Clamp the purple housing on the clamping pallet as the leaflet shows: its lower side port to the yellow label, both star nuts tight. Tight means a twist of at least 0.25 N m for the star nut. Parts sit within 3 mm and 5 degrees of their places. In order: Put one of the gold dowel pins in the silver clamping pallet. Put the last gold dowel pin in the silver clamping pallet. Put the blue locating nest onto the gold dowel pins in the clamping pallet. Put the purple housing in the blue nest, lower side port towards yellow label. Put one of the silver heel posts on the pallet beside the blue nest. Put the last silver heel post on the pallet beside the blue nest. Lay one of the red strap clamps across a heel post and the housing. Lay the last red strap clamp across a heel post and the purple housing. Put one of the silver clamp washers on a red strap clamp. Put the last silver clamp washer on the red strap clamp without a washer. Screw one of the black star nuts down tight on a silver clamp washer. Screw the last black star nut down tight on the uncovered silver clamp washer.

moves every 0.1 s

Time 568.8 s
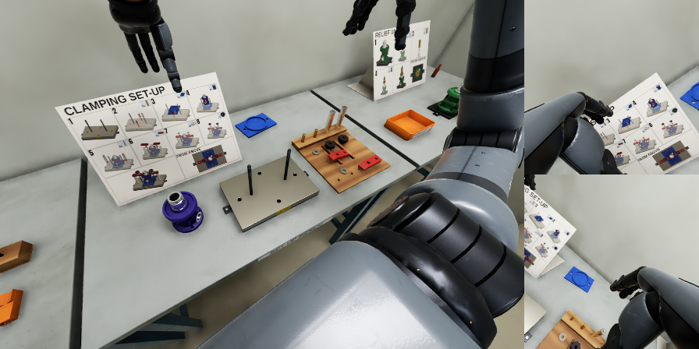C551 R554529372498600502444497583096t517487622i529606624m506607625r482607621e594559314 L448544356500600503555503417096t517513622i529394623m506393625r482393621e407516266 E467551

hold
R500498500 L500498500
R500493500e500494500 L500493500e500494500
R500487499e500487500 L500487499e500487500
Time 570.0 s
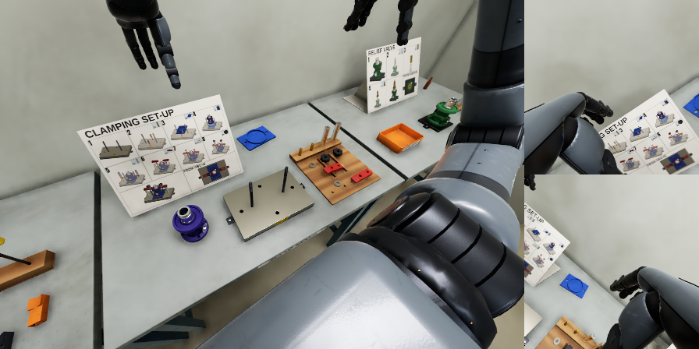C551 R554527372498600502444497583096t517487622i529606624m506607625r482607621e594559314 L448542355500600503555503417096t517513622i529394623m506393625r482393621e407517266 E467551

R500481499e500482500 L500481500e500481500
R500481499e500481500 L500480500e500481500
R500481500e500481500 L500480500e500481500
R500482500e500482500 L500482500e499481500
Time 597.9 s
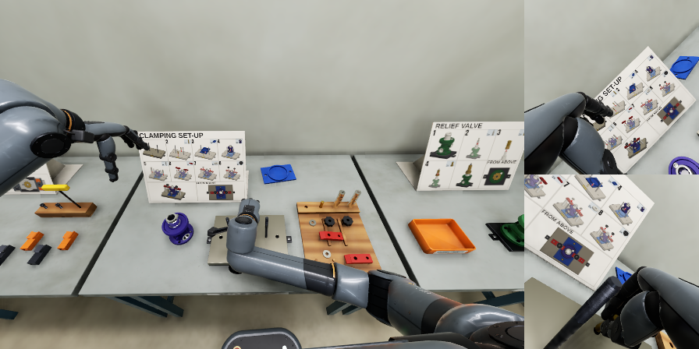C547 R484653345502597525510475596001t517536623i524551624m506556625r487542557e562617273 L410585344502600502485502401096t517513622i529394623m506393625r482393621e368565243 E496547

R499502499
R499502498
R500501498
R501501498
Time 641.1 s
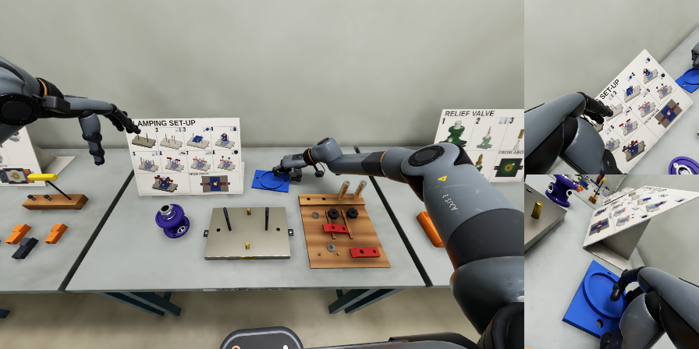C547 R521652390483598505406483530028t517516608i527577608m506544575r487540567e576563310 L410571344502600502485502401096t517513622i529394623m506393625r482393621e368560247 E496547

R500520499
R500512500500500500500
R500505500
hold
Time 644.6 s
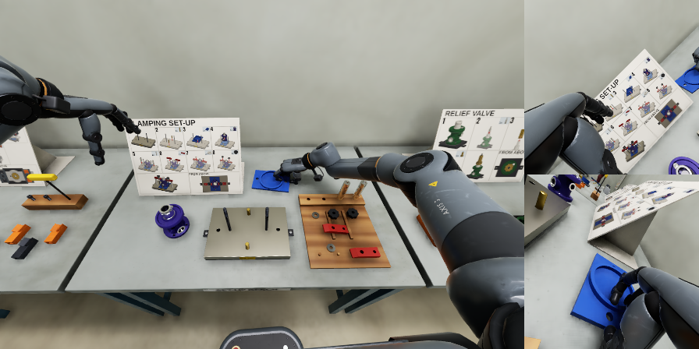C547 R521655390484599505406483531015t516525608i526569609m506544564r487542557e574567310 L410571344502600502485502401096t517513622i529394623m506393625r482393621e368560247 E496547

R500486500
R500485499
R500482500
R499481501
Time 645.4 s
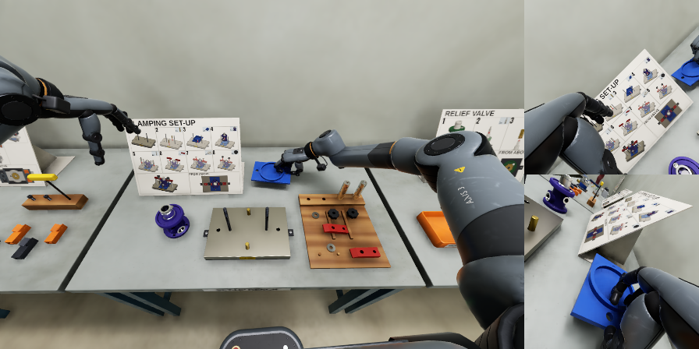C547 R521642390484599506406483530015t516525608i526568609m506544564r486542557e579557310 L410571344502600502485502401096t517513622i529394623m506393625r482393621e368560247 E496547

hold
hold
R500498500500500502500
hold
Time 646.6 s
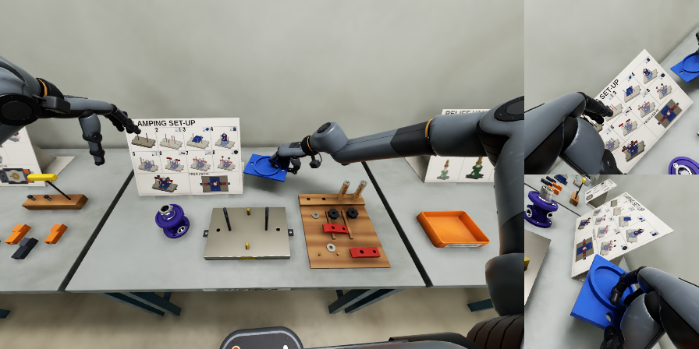C547 R514625378488599507414486550014t516525608i526568609m506544564r486542557e588538305 L410571344502600502485502401096t517513622i529394623m506393625r482393621e368560247 E496547

R484477469498517498500
R485481472497517498500
R485483475497518498500t506524488m500501499
R487486477497518498500
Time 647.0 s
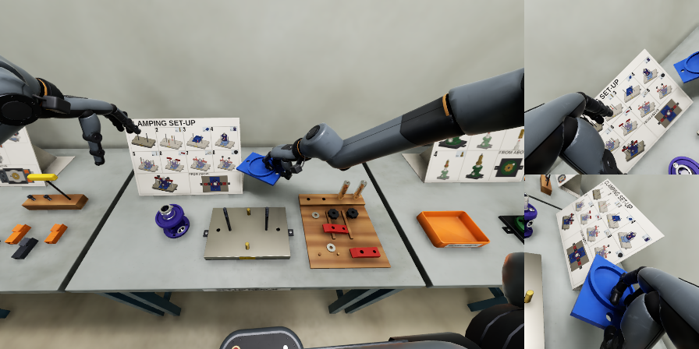C547 R508617366493600506431491572015t516525608i526568609m506545564r486542557e583519302 L410571344502600502485502401096t517513622i529394623m506393625r482393621e368560247 E496547

R489488477498518499500e477467494
R490489477498519499500e480473494
R490489478497518498500e483480495
R489490478497518498500e487486496
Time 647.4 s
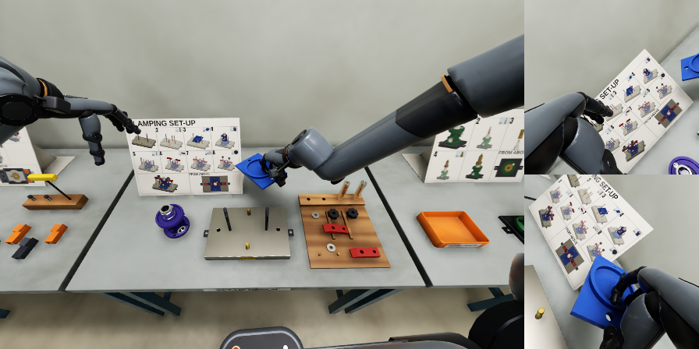C547 R505613357497600503454496589015t516525608i526568609m506545563r486542557e574506299 L410571344502600502485502401096t517513622i529394623m506393625r482393621e368560247 E496547

R488491478497518499500e490492498
R487490477497518499500e494497500
R486489475497518499500e496501502
R485489472497517499500e495503503
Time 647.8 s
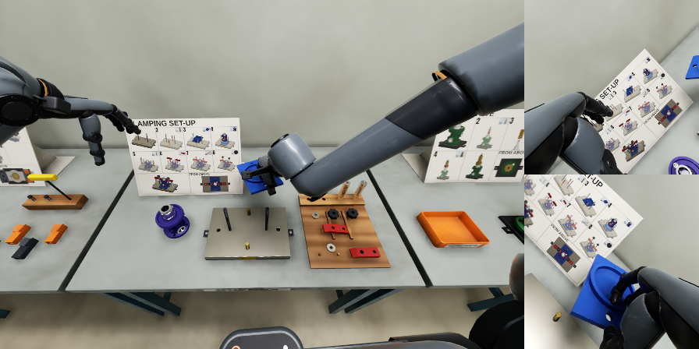C547 R500609346499600498481502598015t516525608i526568609m506545563r486542557e571504299 L410571344502600502485502401096t517513622i529394623m506393625r482393621e368560247 E496547

R483489470498517500500e491505505
R480490466498517500500e483499505
R479490462497516500500e474493502
R478491461498514501500e472491500
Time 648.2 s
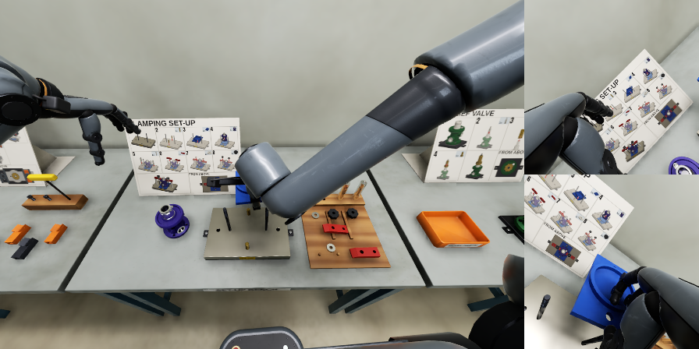C547 R492605330498600494507506600015t516525608i526568609m506545563r486542557e565503300 L410571344502600502485502401096t517513622i529394623m506393625r482393621e368560247 E496547

R479495461499511501500
R483501469499507501500
R490507481499504500500
R495507491499502500500
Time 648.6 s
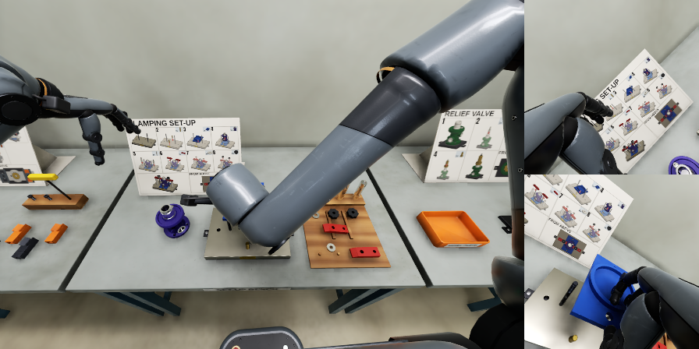C547 R486607319497600493517508598015t516525608i526569609m506545563r486542557e555502302 L410571344502600502485502401096t517513622i529394623m506393625r482393621e368560247 E496547

R498503497500501500500
hold
hold
hold
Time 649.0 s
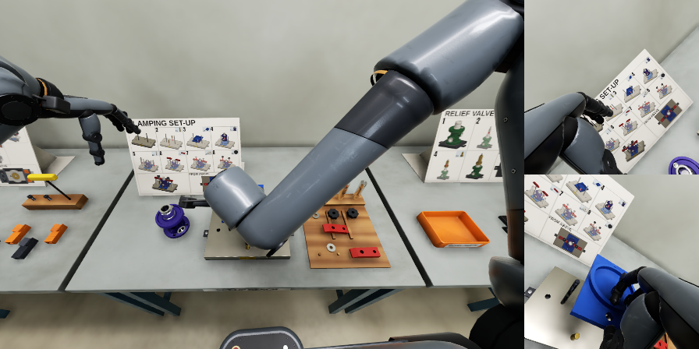C547 R486608318497600492518508598015t516525608i526569609m506545563r486542557e554502302 L410571344502600502485502401096t517513622i529394623m506393625r482393621e368560247 E496547

hold
R501507499505499500500
R503517498507498500500
R502525498505498500500e485514509
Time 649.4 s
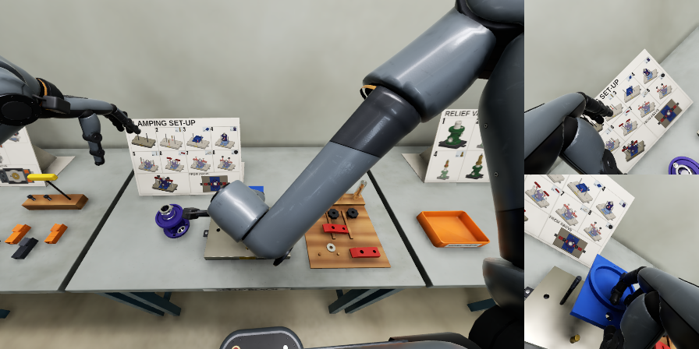C547 R487613318498600498516503599015t516525608i526568609m506545563r486542557e551504304 L410571344502600502485502401096t517513622i529394623m506393625r482393621e368560247 E496547

R501531499e484519512
R500534500e484523513
R500534500e490529515
R501529500e500535516
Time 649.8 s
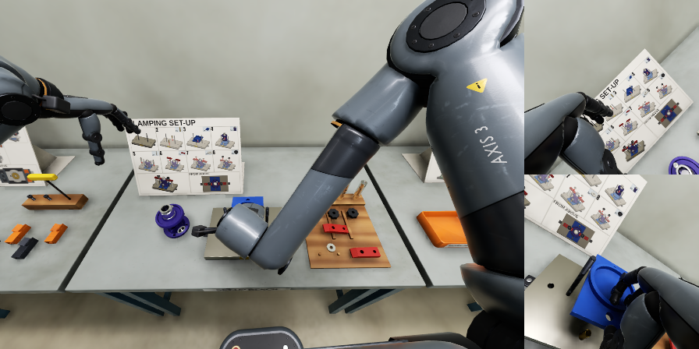C547 R487628318498600498515502599015t516525608i526569609m506545563r486542557e545515310 L410571344502600502485502401096t517513622i529394623m506393625r482393621e368560247 E496547

R501522499e505533513
R501512499e504519507
hold
L500499499
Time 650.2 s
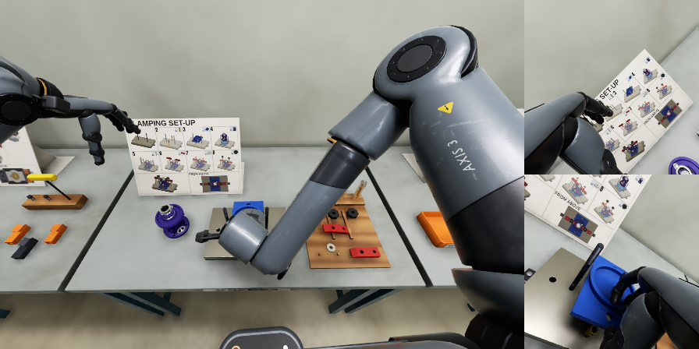C547 R487633318498600498516502599015t516525608i526569609m506545563r486542557e546524313 L410571344502600502485502401096t517513622i529394623m506393625r482393621e368560247 E496547

Rt507524488
hold
L500500500
R501500499
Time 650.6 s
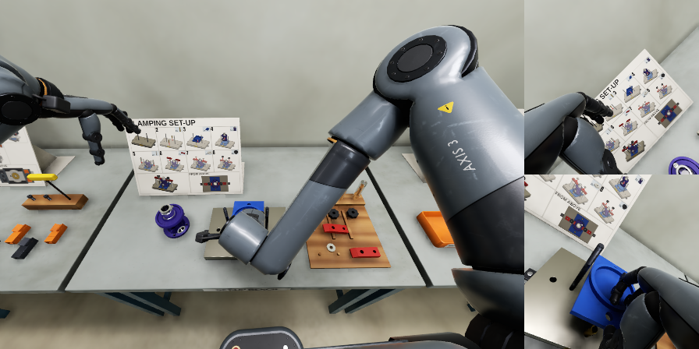C547 R487633318497600498516502599015t517525608i526569609m506545563r486542557e546524313 L410571344502600502485502401096t517513622i529394623m506393625r482393621e368560247 E496547

R501502498501499501500e504508502
R500503498e508512504
R500503499e507512504
R501504500e505512503
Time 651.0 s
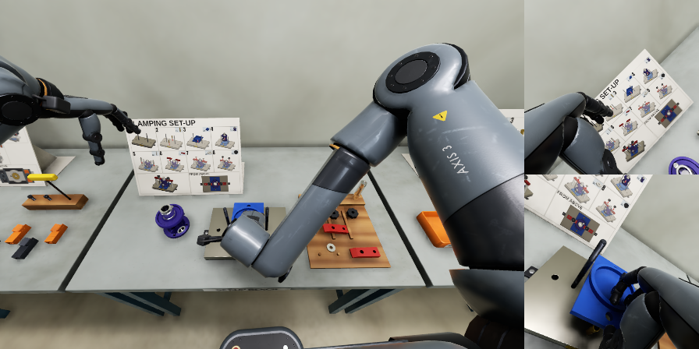C547 R487635317497600498515502599015t517525608i526569609m506545563r486542557e549528315 L410571344502600502485502401096t517513622i529394623m506393625r482393621e368560247 E496547

R501505499e505512503
R500503498e504511502
R500501497e505510502
R500500496e505508502
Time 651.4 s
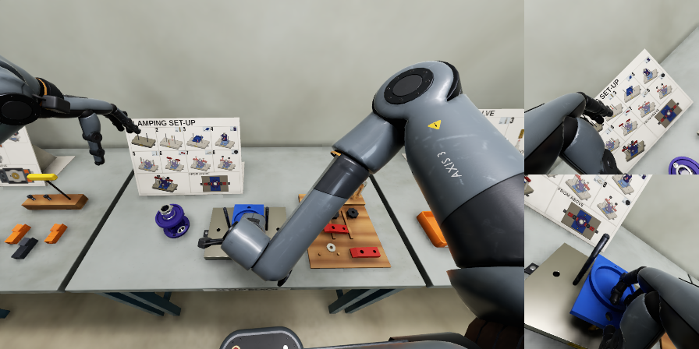C547 R487636316497600499515502599015t517525609i526568609m506545563r486542557e551533316 L410571344502600502485502401096t517513622i529394623m506393625r482393621e368560247 E496547

R500499495e501504501
R500503495502500500500
R500507496504500500500e496512502
R500507497505500500500e496513502
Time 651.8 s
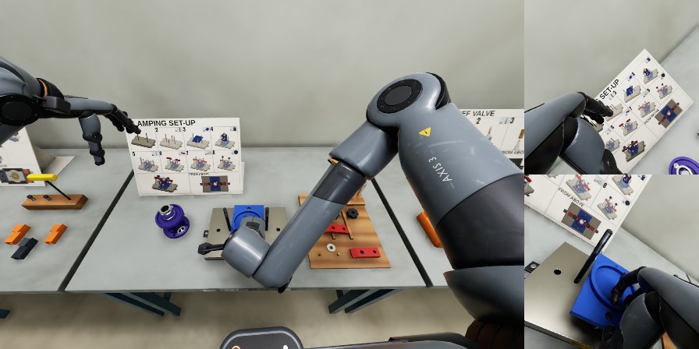C547 R487639315497600502515498599015t517525609i526568609m506545563r486542557e551537316 L410571344502600502485502401096t517513622i529394623m506393625r482393621e368560247 E496547

hold
hold
hold
R501497499e504503500
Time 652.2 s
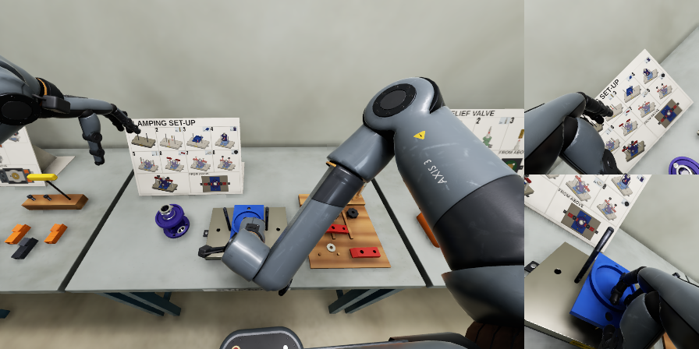C547 R487639315497600504515497599015t517525609i526569609m506545563r486542557e550539316 L410571344502600502485502401096t517513622i529394623m506393625r482393621e368560247 E496547

R501493499e509506500
R500488499e511504500
R500484499e509499499
R500486503498500500500e511493499
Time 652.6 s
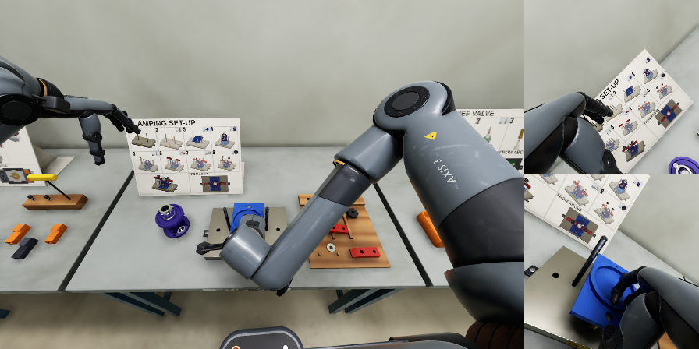C547 R487634315497600503515498599015t517525608i526569609m506545563r486542557e554540317 L410571344502600502485502401096t517513622i529394623m506393625r482393621e368560247 E496547

R499490507496500500500e509492498
R499494506497500500500e506492499
hold
hold
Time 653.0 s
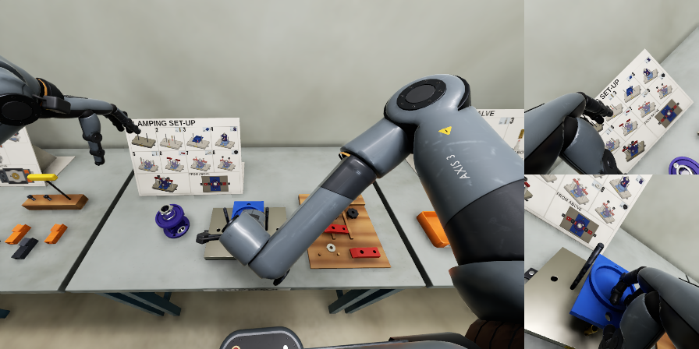C547 R487633317497600498515503599015t517525608i526569609m506545563r486542557e557537316 L410571344502600502485502401096t517513622i529394623m506393625r482393621e368560247 E496547

hold
hold
hold
R500501501500500501500
R501504502498499501500
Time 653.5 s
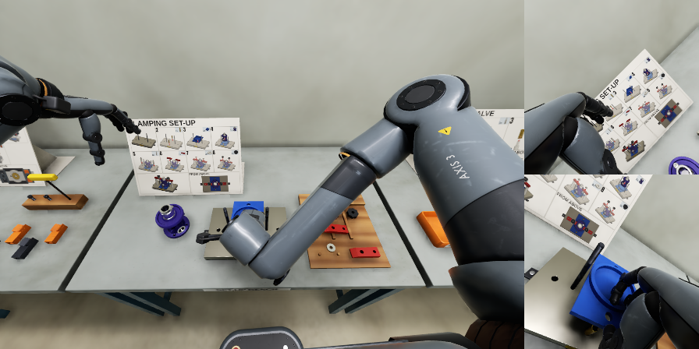C547 R487633317496600497515503599015t517525608i526569609m506545563r486542557e558538316 L410571344502600502485502401096t517513622i529394623m506393625r482393621e368560247 E496547

R501505501
R501504500
R500504500
R500504499
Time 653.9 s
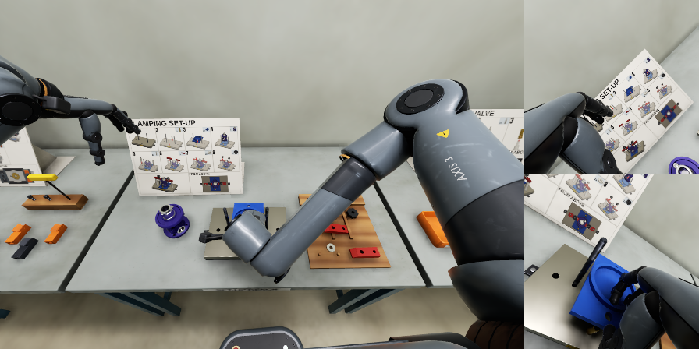C547 R487636318496600496514505599015t517525608i526569609m506545563r486542557e558539316 L410571344502600502485502401096t517513622i529394623m506393625r482393621e368560247 E496547

R500502497
R500500496
R500500495
R500501495501500501500
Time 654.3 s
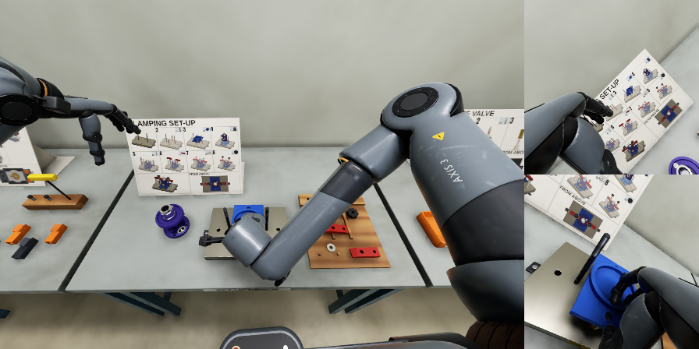C547 R487637316496600496514505599015t517525608i526569609m506545563r486542557e557540316 L410571344502600502485502401096t517513622i529394623m506393625r482393621e368560247 E496547

R501504497503500501500
R501507497505500500500
R500505498504500500500
R500501499502500500500
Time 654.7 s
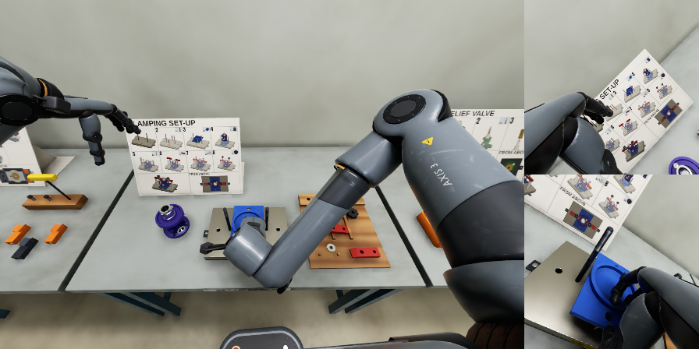C547 R487639316495600500514500599015t518525609i526569609m506545563r486542557e556543317 L410571344502600502485502401096t517513622i529394623m506393625r482393621e368560247 E496547

hold
hold
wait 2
R500498499
hold
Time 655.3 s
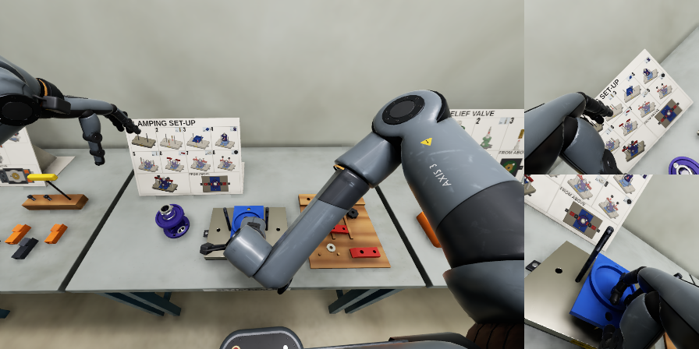C547 R487639316496600501514500599015t517525609i526569609m506545563r486542557e556543317 L410571344502600502485502401096t517513622i529394623m506393625r482393621e368560247 E496547

hold
R500501500501500500500
R500503501502499500500e495500500
R500504501503499500500
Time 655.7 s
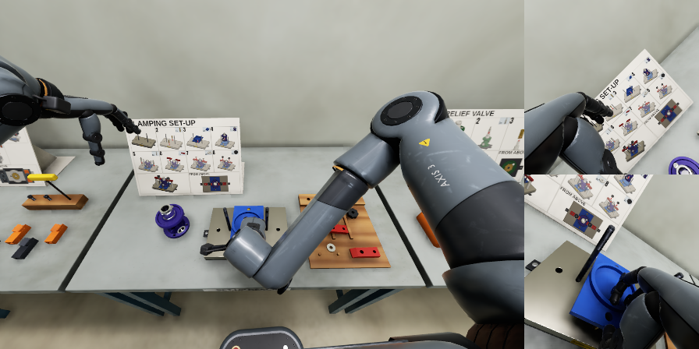C547 R487640316496600502513499599015t517525609i526568609m506545563r486542557e555543317 L410571344502600502485502401096t517513622i529394623m506393625r482393621e368560247 E496547

R500504500503500500500
R500503498502500500500
R500500498
R500499497
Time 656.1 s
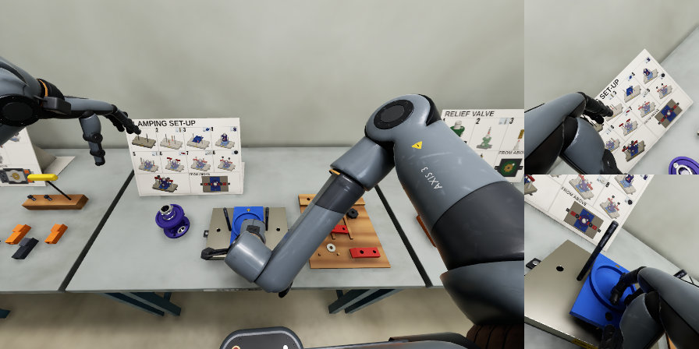C547 R487642316496600504513497599015t517525609i526569609m506545563r486542557e554545317 L410571344502600502485502401096t517513622i529394623m506393625r482393621e368560247 E496547

R500499496e505508500 Le500501500
R501500495e507511500
R501500495501500500500e504510500
R500500495e501508500
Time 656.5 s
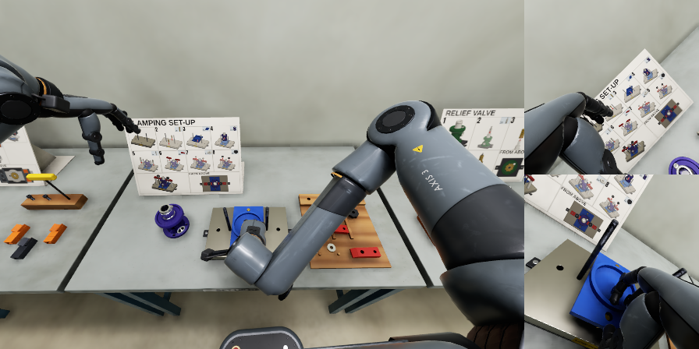C547 R487642315496600505513496599015t518526609i526569609m506545563r486542557e555548316 L410571344502600502485502401096t517513622i529394623m506393625r482393621e368560247 E496547

R499501495502500500500
R500502497503500500500
R501503498503499500500
R501504499
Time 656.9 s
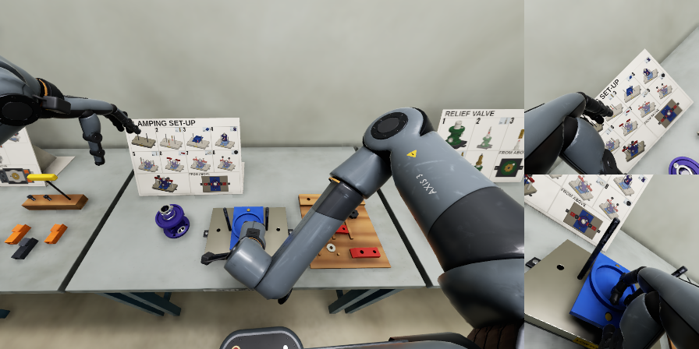C547 R487643315496600508513493599015t518526609i526569609m506545563r486542557e555550317 L410571344502600502485502401096t517513622i529394623m506393625r482393621e368560247 E496547

R500504499502500500500e501512499
hold
hold
hold
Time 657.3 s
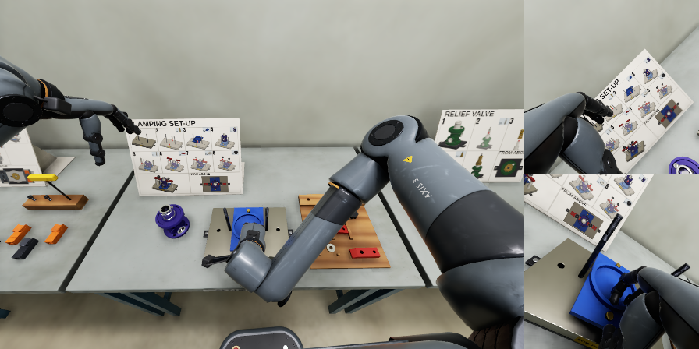C547 R487645315496600509513492599015t518526609i526569609m506545563r486542557e555554316 L410571344502600502485502401096t517513622i529394623m506393625r482393621e368560247 E496547

hold
R500502500501500501500
R501506501502500501500e505511499
R501507501e506516498
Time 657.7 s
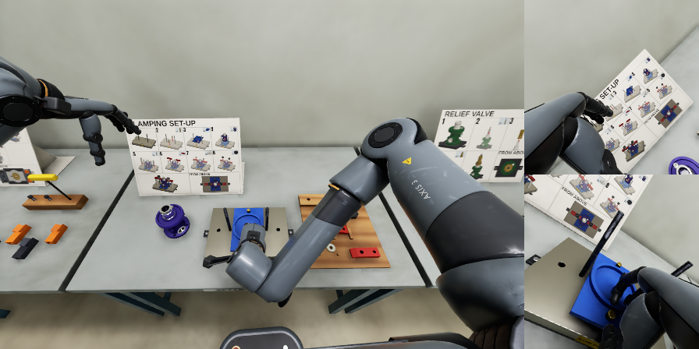C547 R487646316495599510513491599015t518526609i526569609m506545563r486542557e556556316 L410571344502600502485502401096t517513622i529394623m506393625r482393621e368560247 E496547

R500505500503500501500e504514498
R500504500e501508499
R500503499502500500500e498506499
R500501500e499502500
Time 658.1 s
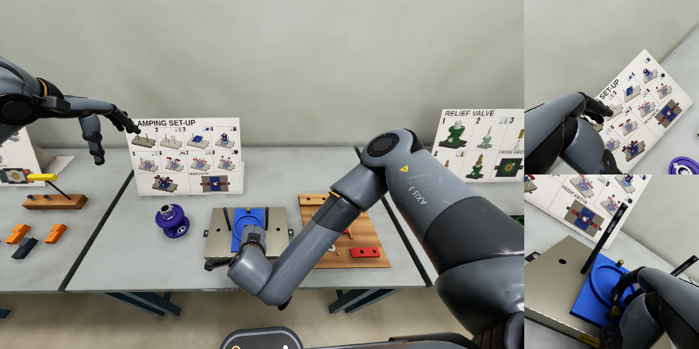C547 R487649316495599512513489599015t518526609i526569609m506545563r486542557e557560316 L410571344502600502485502401096t517513622i529394623m506393625r482393621e368560247 E496547

hold
hold
hold
R500500500500500500500t504518492i499482490
Rt501507498i499493498
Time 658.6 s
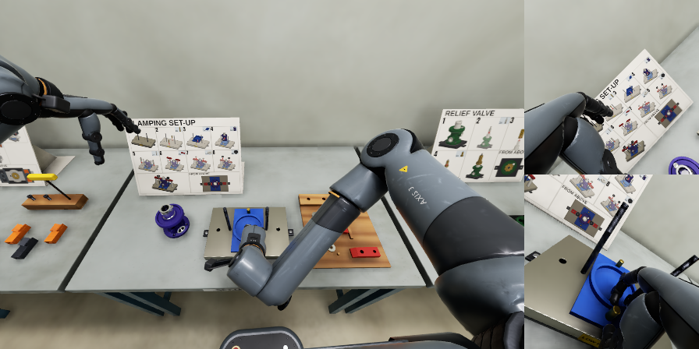C547 R487649316495599512513489599015t518526609i526569609m506545563r486542557e557560316 L410571344502600502485502401096t517513622i529394623m506393625r482393621e368560247 E496547

Rt500499500i500501500
Rt500498500
Rt500498500i500502500
Rt500497500i500502500
Rt500494500i500506500m500500502r500499502
R500500499t500492500i501507500m500499506r500499505
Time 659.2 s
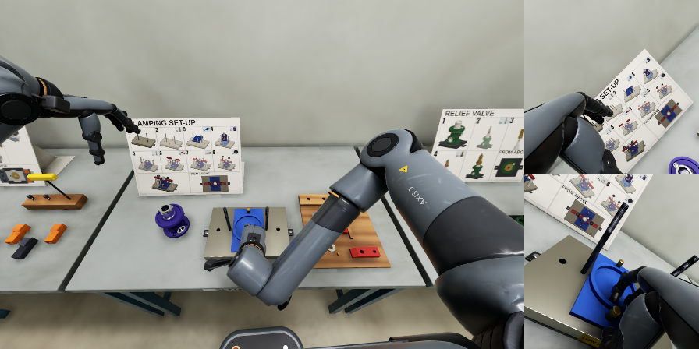C547 R487649316495599512513489599020t517522609i526572610m506545563r487542557e557560316 L410571344502600502485502401096t517513622i529394623m506393625r482393621e368560247 E496547

Rm500500506r500498506
Rt500497499i500502499m500500506r500499506
Rm500500506r500499505
hold
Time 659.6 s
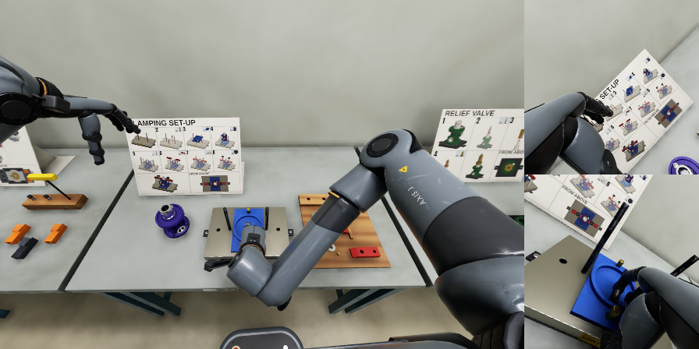C547 R487649316495599512513489599028t517516608i527577609m506544571r487540565e556560316 L410571344502600502485502401096t517513622i529394623m506393625r482393621e368560247 E496547

Rm500499503r500500502
hold
Rm500500501
L500499500
R500495500e500495500 L500495500e500493498
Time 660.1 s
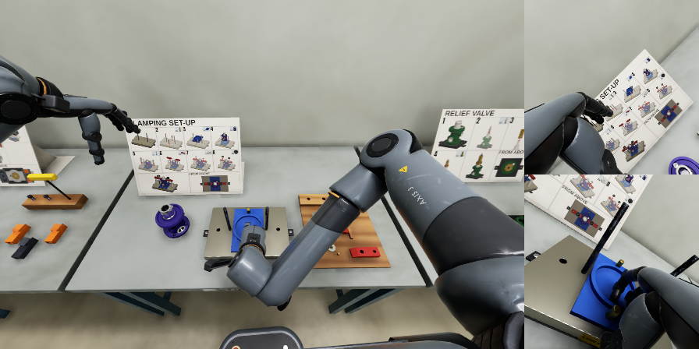C547 R487649316495599512513489599028t517516608i527577609m506544575r487540566e556560316 L410571344502600502485502401096t517513622i529394623m506393625r482393621e368560247 E496547

R500486500e500486500 L500487499e500485498
R500479500e500479500 L500479499e500479499
R501476499e501477500 L501476499e500477500
R501476500e501477500 L501476500e500477500
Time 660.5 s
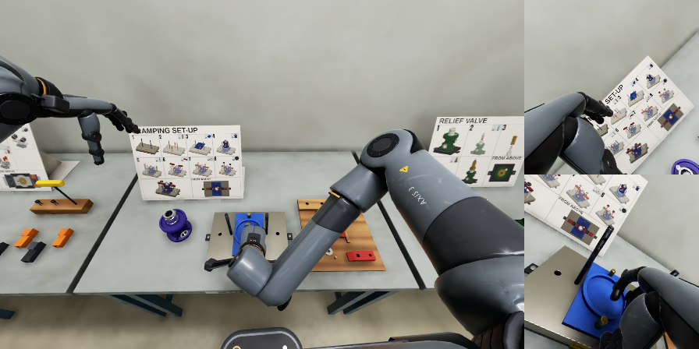C547 R487648316495599512513489599028t517516608i527577609m506544575r487540566e557561316 L410570344502600502485502401096t517513622i529394623m506393625r482393621e368561247 E496547

R500480500e499479500 L500479500e500478499
R500487500e498485500 L500486500e500485499
L500495500e500494500
R500499500
